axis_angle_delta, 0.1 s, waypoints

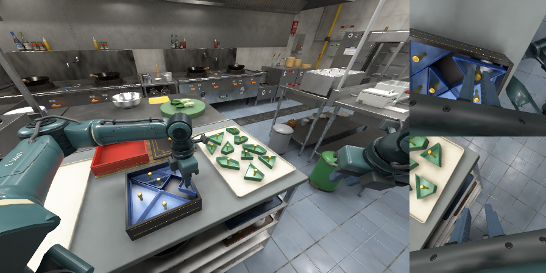R 477 -212 1018, 42 0 -91, 0 -100 0, 25. L 395 208 923, 0 -1 -100, -66 -75 1, 12. Base. Head 21 33. Camera 112 32 1317, 78 30 -55, 36 -93 0

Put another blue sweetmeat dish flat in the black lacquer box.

right position: 0.0 0.0 0.0
left position: 0.0 -0.2 -2.9; rotation: -0.83 -0.40 0.38 0.8; gripper: 0.0
base: 0.0 0.0 0.0
